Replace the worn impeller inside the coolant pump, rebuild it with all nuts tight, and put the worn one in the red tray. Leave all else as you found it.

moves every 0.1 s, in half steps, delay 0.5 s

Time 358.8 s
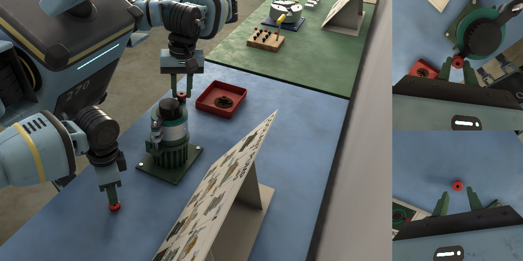C541 R451665373500600500462500593042e392603325 L493630435500600500400500490031e521593505

L500500500500404500500
L500500500500390500500e496476510
L500500500502388500500
L500500500502388500500
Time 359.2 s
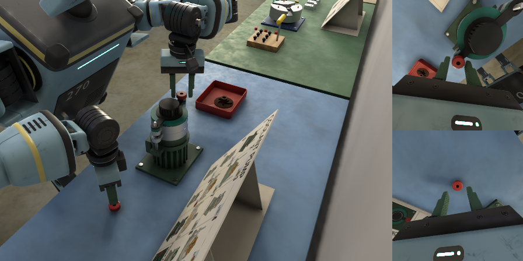C541 R451665373500600500462500593042e392603325 L493630435500600500401500486036e521593505

L500500500502388500500e495478505
L500500500500388498500
L500498500500388498500e493472507
L500500500500388500500
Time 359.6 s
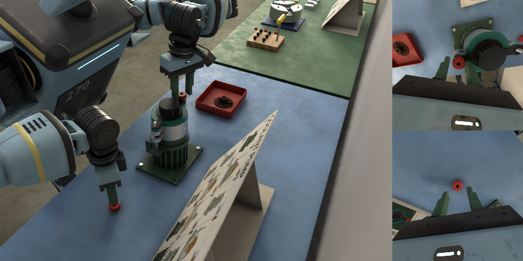C541 R451665373500600500462500593042e392603325 L493630435500600500438500421036e520588506

L500500500500388500500e491472505
L500500500502388500500
L500500500502388500500
L500500500500388500500e489474502
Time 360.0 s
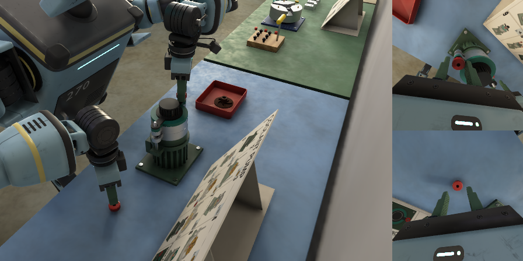C541 R451665373500600500462500593042e392603325 L493630435501600500506500400036e519585507

L500498500500388500500
L500500500500388500500e487470504
L500500500500386500500
L500500500500388500500e483466503
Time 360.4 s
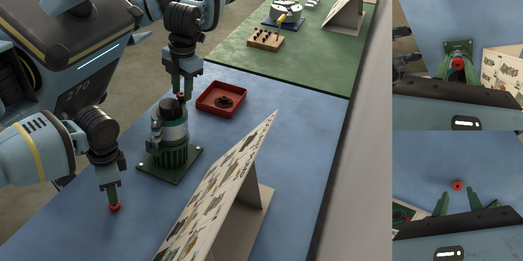C541 R451665373500600500462500593042e392603325 L493630435501600500578500438036e517579508

L500500500502388500500
L500500500502388500500
L500500500500388500500e482468501
L500500500500388500500
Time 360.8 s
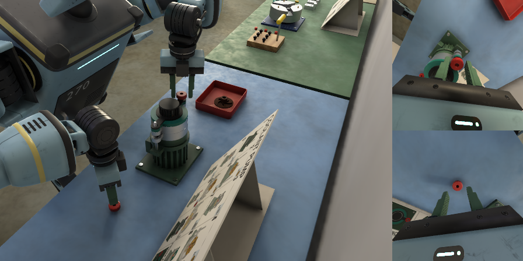C541 R451665373500600500462500593042e392603325 L493630435501600500599499516036e515574509

L500498500500388498500e476464500
L500500500502388500500
L500500500500388500500e474464498
L500500500500388500500
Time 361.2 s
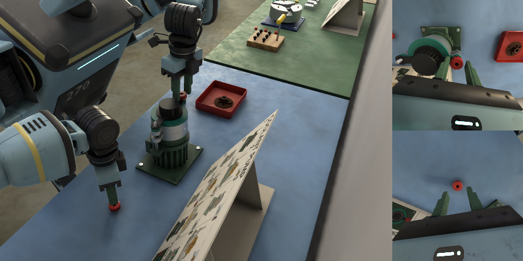C541 R451665373500600500462500593042e392603325 L493630435500600500554500584036e512567509

L500498502500406500500
L500500500500448500500
hold
L502500500500498500500
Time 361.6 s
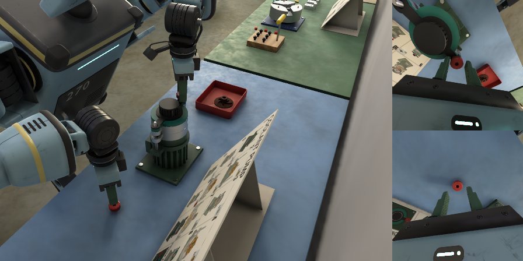C541 R451665373500600500462500593042e392603325 L493630435500600500464500593036e506558509

hold
L500500500500500500464
hold
hold
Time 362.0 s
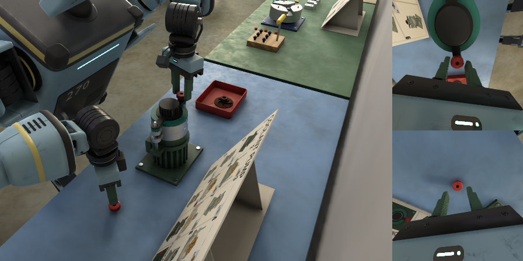C541 R451665373500600500462500593042e392603325 L493630435500600500428500569036e503554508

hold
L498500502500518500500
L496500501500562500500e544558505
L498500502500598500500e564590505
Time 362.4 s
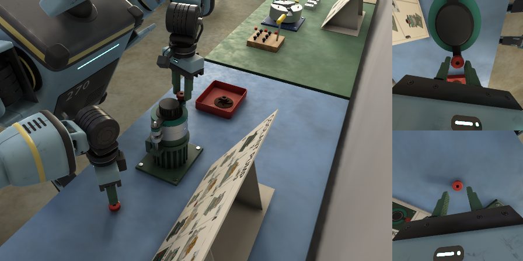C541 R451665373500600500462500593042e392603325 L493630435500600500427500569029e503554508

L498500502500610502500
L496500501500612502500
L495500503500614502500
L495500505500614502500e516532501
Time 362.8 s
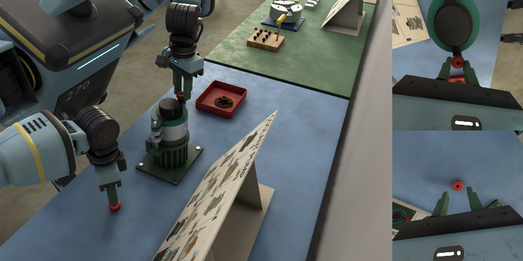C541 R451665373500600500462500593042e392603325 L493630435501600500442500582028e506559509

L495500505500614502500
L497500508500614502500
L497500508502614502500e511526498
L499500508502614500500e508522499
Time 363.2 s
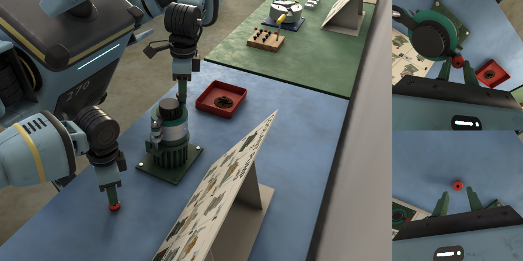C541 R452665373500600500462500593042e392603325 L493630434501600500510500600028e513569509

L498500510502612500500e506514501
L500500510502610500500e506514501
L501500508500612500500e506518499
L503500509502614500500e507524495
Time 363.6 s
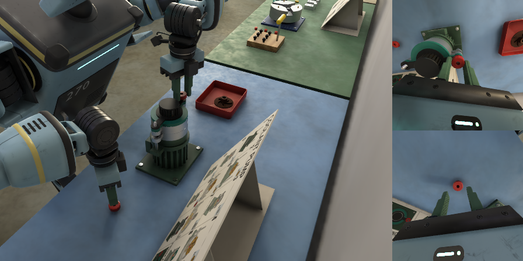C541 R451665372500600500462500593042e392603325 L493630434501600499580500560028e516576508

L503500509502614500500e509528497
L503500507500614500500e507524497
L503500507500614498500
L503500507500612498500
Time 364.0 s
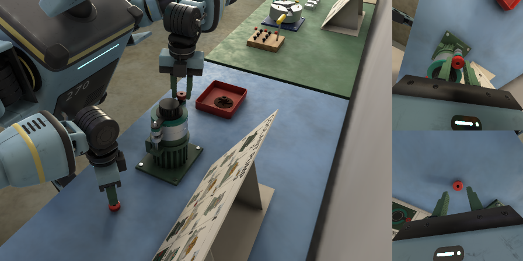C541 R451665373500600500462500593042e392603325 L493630434500600499598500482028e518580507

L505500507500612498500e505520497
L505500505500614500500
L505500505500614500500
L503500505498614500500e504518501
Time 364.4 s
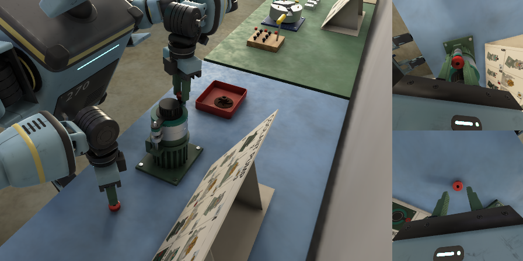C541 R451665373500600500462500593042e392603325 L492630434500600499553500415028e519585507

L503500505498614500500
L504500503498614500500
L504500503498614500500e502520498
L504500503498598500500
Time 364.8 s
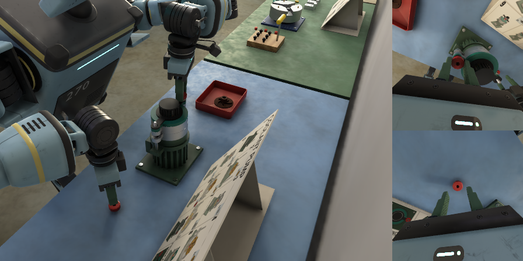C541 R451665373500600500462500593042e392603325 L492630435500600500472500404028e520590505

L504500503500558500500
L502500502500520500500
hold
hold
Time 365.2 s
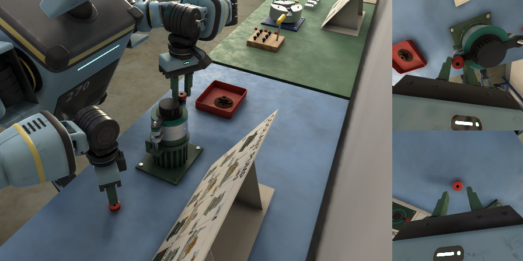C541 R451665373500600500462500593042e392603325 L493630435500600501410501456028e521595504

L502500502500500500510
L502500502500500500509
hold
hold
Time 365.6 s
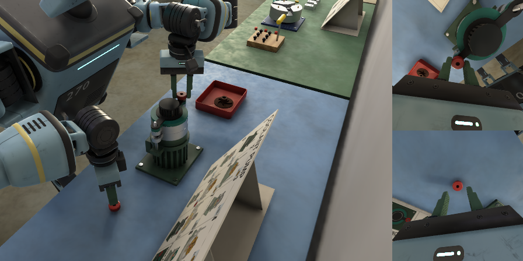C541 R451665373500600500462500593042e392603325 L493630435501600500400501490028e521597503

L500500500500488500500e499484504
L500500500500446500500e496462513
L500500500500408500500
L500500500500394500500e495474505
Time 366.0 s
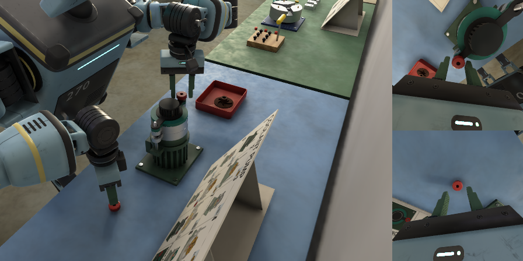C541 R452665373500600500462500593042e392603325 L493630435501600500400501490037e521597503

L500500500500392500500
L500500500500390500500e495474507
L500500500502390500500
L500498500502392500500
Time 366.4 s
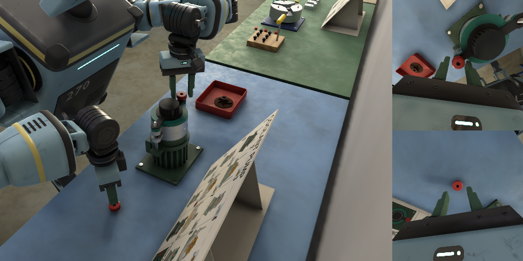C541 R451665373500600500462500593042e392603325 L493630435501600500410501455037e521591505

L500500500500392500500e495478507
L500500500500390500500
L500498500500390500500e491474503
L500500500502394500500
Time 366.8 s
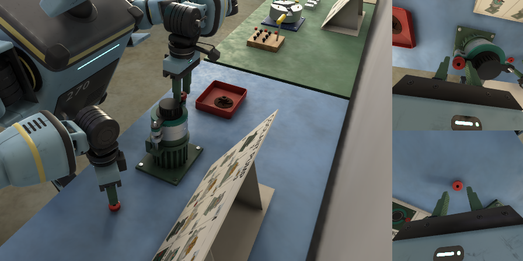C541 R451665373500600500462500593042e392603325 L493630435501600500461500408037e520588506

L500500500502396500500
L500500498500394500500
L500500500500392500500
L500500500500392500500
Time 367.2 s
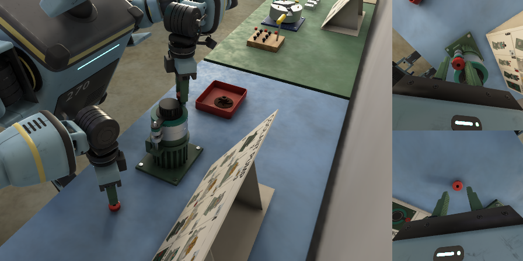C541 R451665373500600500462500593042e392603325 L493630435500600500549500413037e518582508

L502500500502390500500e489472504
L500500500502390500500
L500500500502392500500
L500500500500392500500e486470502
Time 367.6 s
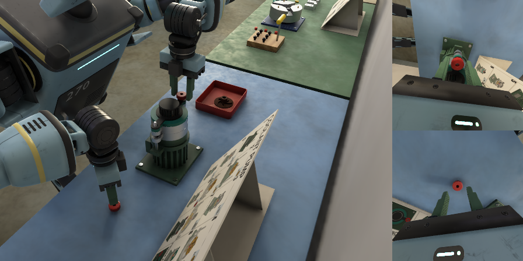C541 R451665373500600500462500593042e392603325 L493630435500600500596500473037e517578508

L500500500500392498500
L500498500500392498500
L500500500500400500500e484472501
L500500500500440500500
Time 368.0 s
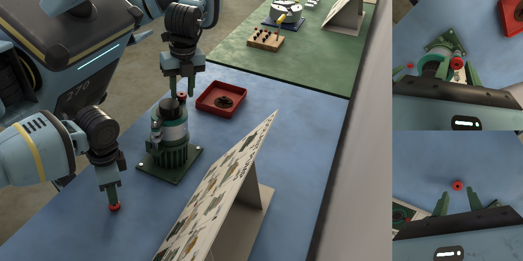C541 R451665373500600500462500593042e392603325 L493630435500600500590500543037e515574509

L500500502500480500500
hold
hold
R500514500 L500500500500500500463
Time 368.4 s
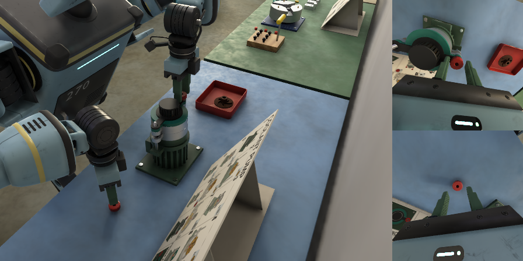C541 R451665373500600500462500593042e392603325 L493630435501600500532500595037e512568509

R500530500
R500546500
R502550500e504512499
R500540502e506510501
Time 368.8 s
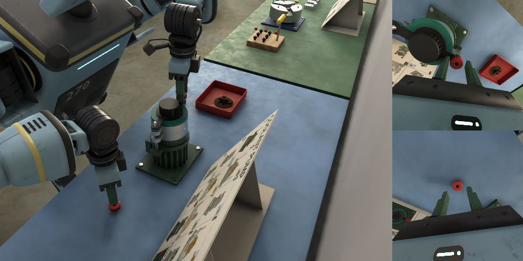C541 R451665373500600500462500593042e392603325 L493630435501600500515500599037e511565509

R500524500 L501500504502508500500
L501500504502546502500
R500502500 L499500504500586502500e516528501
L501500504500606502500
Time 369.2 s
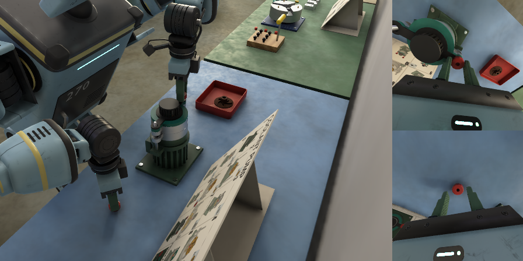C541 R451673373500600500462500593042e393606325 L493630434501600500515500599029e511565509

R500500502 L501500504500610502500e516530501
L501500504500610502500
L501500504498610502500
L501500504498612502500e512528502
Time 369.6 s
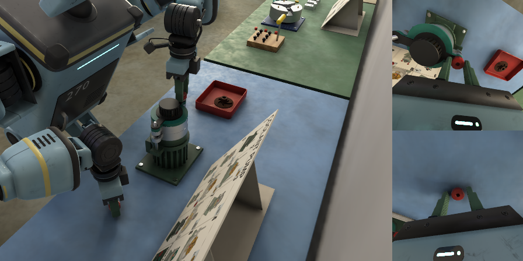C541 R451677373500600500462500593042e393607325 L493630434500600500545500589029e512568509

L501500506498612502500
L501500506500610500500
L501500506500610500500e510526500
L501500504500610500500
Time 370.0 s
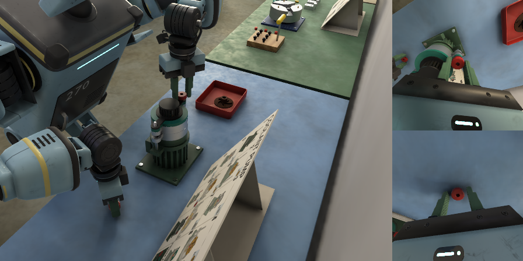C541 R451677373500600500462500593042e393607325 L493630434500600500596500529029e516575508

L501500504500610500500e507520497
L503500505500610500500
L503500505500612500500
L503500505498612500500e506522499
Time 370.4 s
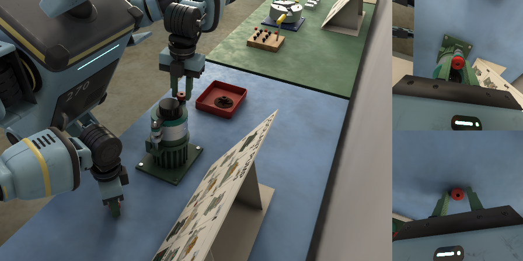C541 R451677373500600500462500593042e393607325 L493630434500600500591500459029e517579508

L503500505498610500500
L503500505498610500500
L503500505498610500500e504520499
L501500504498612500500
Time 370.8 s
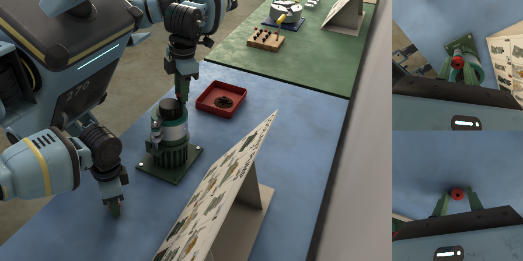C541 R451677373500600500462500593042e393607325 L493630434499600500524501403029e519586506

L502500502498612500500
L502500502498612502500e504520499
L502500502498604502500
L502500502498566502500
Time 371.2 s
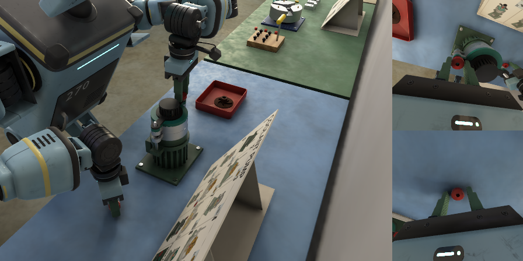C541 R451677373500600500462500593042e393607325 L493630435500600501446500416029e520590505

L502500502500526502500
hold
hold
R502500500500500500460 L502500502500504500513
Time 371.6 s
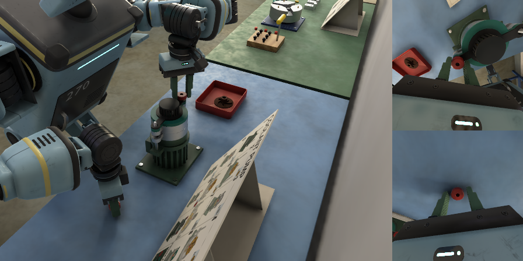C541 R451676373500600500462500593042e393607325 L493630435500600501404500471029e521593504

R502500500500500500460
R500500500500500500466 L502500502500502502500
hold
R500496500 L498496500
